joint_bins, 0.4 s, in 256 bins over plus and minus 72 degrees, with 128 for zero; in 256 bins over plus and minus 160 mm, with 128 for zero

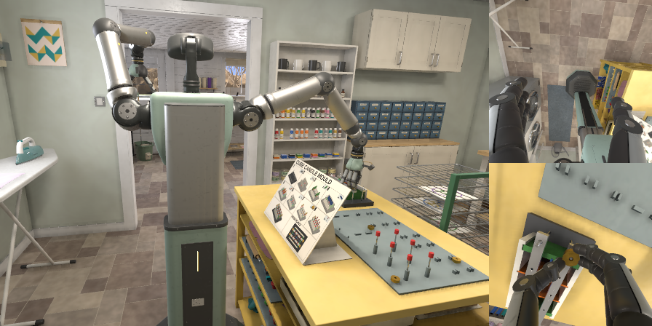R joints 11 119 -87 81 -16 37 -36, 102 -811 948, 0 0 -100, -46 89 0, 16, tips 0 -16 144, 23 13 145, 0 18 147, -23 87 142. L joints 161 17 -145 85 -84 66 -143, 509 226 1362, 0 0 -100, 0 -100 0, 126, tips 0 76 145, 23 -74 147, 0 -74 147, -23 -74 147. Torso joints 785. Base. Camera -1123 62 1432, 94 -23 -26, -23 -97 3

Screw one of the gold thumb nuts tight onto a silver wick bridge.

146 125 127 123 105 126 188 4 128 128 128 128 128 128 128 128 128 128 128 128 128 128 128 128 128 128 128 255 128 128 128 128 128 128 128 128 128 128 128 128 128 128 128 128
